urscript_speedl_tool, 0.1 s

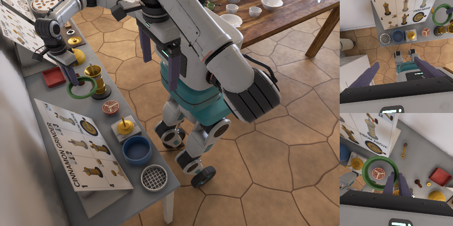R -419 689 677, -1 100 0, -81 -1 59, 15. L -29 431 465, 0 100 0, -55 0 84, 128. Base. Camera 896, 0 81 59, 100 0 0

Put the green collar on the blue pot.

speedl(in_tool([0.005, -0.245, 0.004, 0.01, 0.07, -0.10]), a=5) # right
rq_move(255) # right
speedl(in_tool([0.000, 0.000, 0.000, 0.00, 0.00, 0.00]), a=5) # left
rq_move(0) # left
set_base([0.000, 0.000, 0.00])
